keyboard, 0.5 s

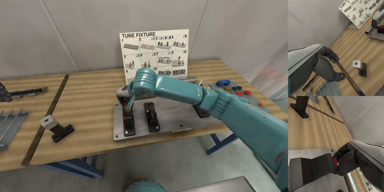R -83 423 318, 2 100 0, -76 1 65, 25, tips 15 26 124, 21 66 126, 4 66 125. L -409 240 175, 0 100 0, 0 0 -100, 47, tips 15 -16 125, 24 -77 126, 6 -78 125. Base. Camera 1338, 0 75 67, 100 0 0

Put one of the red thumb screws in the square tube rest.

R> f1 k1 q55 z10 thumb 0 -4 0 index 0 7 -1 middle 0 5 0
